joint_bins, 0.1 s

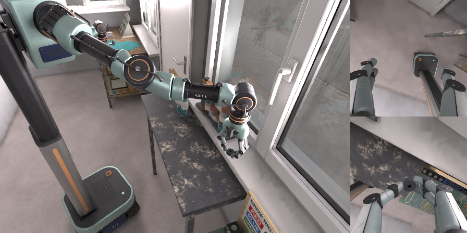R joints 37 60 29 44 -87 33, 380 -769 206, 0 0 -100, 12 -99 0, 19, tips 0 -19 145, 12 17 146, -12 18 147. L joints 5 23 112 25 -115 99, 423 326 174, 0 0 -100, 0 -100 0, 126, tips 0 75 145, 12 -74 147, -12 -74 147. Torso joints 943. Base. Camera -112 -1030 782, 51 59 -62, 76 -65 0

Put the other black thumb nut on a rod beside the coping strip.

116 130 142 138 126 131 9 128 128 128 128 128 128 128 128 128 128 128 128 128 128 128 255 128 128 128 128 128 128 128 128 128 128 128 128 128
